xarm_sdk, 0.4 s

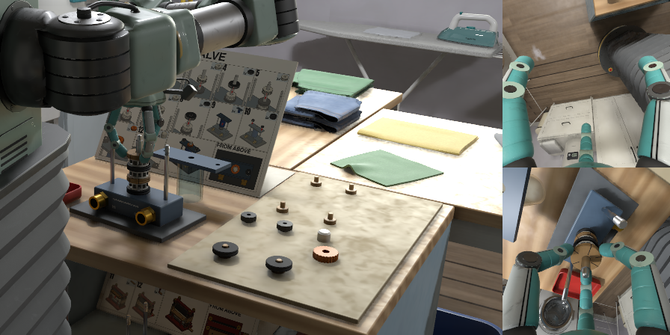R 515 -138 994, 0 0 -100, -92 38 0, 40, tips 0 -28 147, 25 14 147, -23 13 147. L 360 276 1176, 0 0 -100, 0 -100 0, 142, tips 0 82 147, 71 -41 147, -71 -41 147. Base. Camera -762 -519 1429, 94 12 -33, 15 -99 7
right.set_servo_cartesian([515.3, -138.0, 993.7, -179.9, 0.0, -112.4])
right.set_gripper_position(242)
right.move_thumb(0.0, -28.4, 147.3)
right.move_index(25.2, 14.5, 147.1)
right.move_middle(-23.5, 13.4, 147.5)
left.set_servo_cartesian([360.0, 275.6, 1175.7, 179.9, 0.1, 0.0])
left.set_gripper_position(850)
left.move_thumb(0.0, 82.0, 146.6)
left.move_index(71.1, -41.0, 146.5)
left.move_middle(-71.1, -41.0, 146.5)
base.move(0.0, 0.0, 0.0)

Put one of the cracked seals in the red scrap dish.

right.set_servo_cartesian([515.2, -137.9, 993.5, -179.9, 0.0, -112.4])
right.set_gripper_position(137)
right.move_thumb(0.0, -17.4, 144.3)
right.move_index(14.3, 8.2, 142.8)
right.move_middle(-12.2, 7.1, 142.3)
left.set_servo_cartesian([359.9, 275.7, 1175.7, 179.9, 0.1, 0.0])
base.move(0.0, 0.2, 0.0)
